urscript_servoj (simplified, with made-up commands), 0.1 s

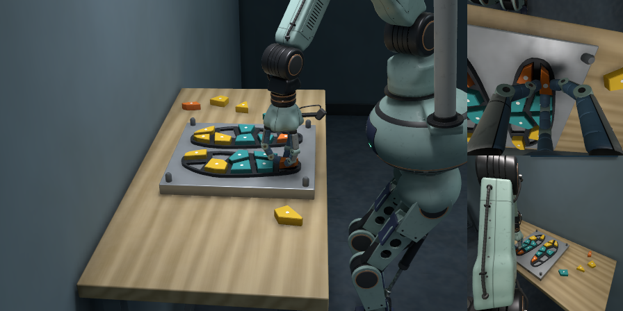R joints -47 30 107 -7 39 -16, 313 355 67, -1 0 -100, 37 93 0, 14, tips 0 -15 145, 14 8 146, -13 7 145. Torso joints 291. Base. Camera 240 1673 784, 13 -87 -47, -99 -13 -4
servoj([-0.8224, 0.5212, 1.8653, -0.1248, 0.6829, -0.2807])
rq_move(230)
set_thumb([0.000, -0.015, 0.145])
set_index([0.014, 0.008, 0.146])
set_middle([-0.013, 0.007, 0.145])
set_torso([0.291])
set_base([0.000, 0.000, 0.0000])

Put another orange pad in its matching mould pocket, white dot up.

servoj([-0.8107, 0.5324, 1.8639, -0.0978, 0.6744, -0.3054])
rq_move(255)
set_thumb([0.000, -0.003, 0.138])
set_index([-0.003, -0.003, 0.134])
set_middle([0.003, 0.000, 0.135])
